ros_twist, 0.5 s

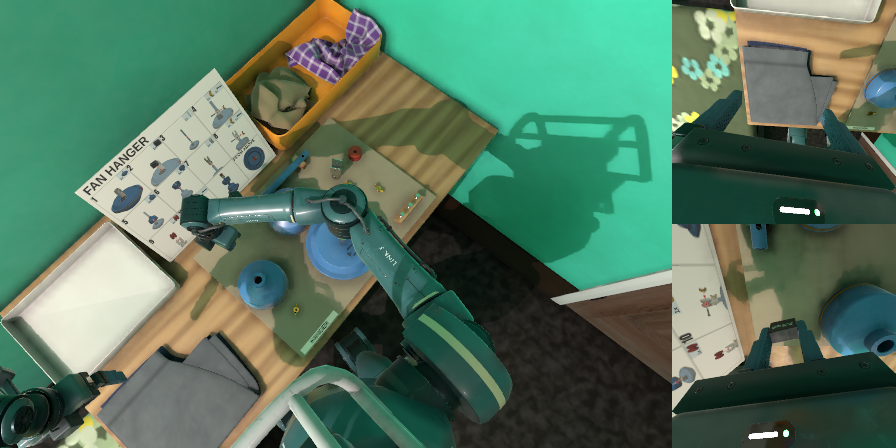R 559 -49 98, 0 1 -100, -93 -36 -1, 35. L 406 304 274, 0 0 -100, 0 -100 0, 110. Base. Camera 181 -88 1059, 22 -20 -95, -66 -75 0

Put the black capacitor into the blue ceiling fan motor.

right_twist: {linear: {x: -0.001, y: 0.000, z: 0.015}, angular: {x: 0.00, y: 0.00, z: 0.00}}
right_gripper: {position: 0.000}
left_twist: {linear: {x: 0.000, y: 0.000, z: 0.000}, angular: {x: 0.00, y: 0.00, z: 0.00}}
left_gripper: {position: 0.110}
cmd_vel: {linear: {x: 0.000, y: 0.000}, angular: {z: 0.000}}
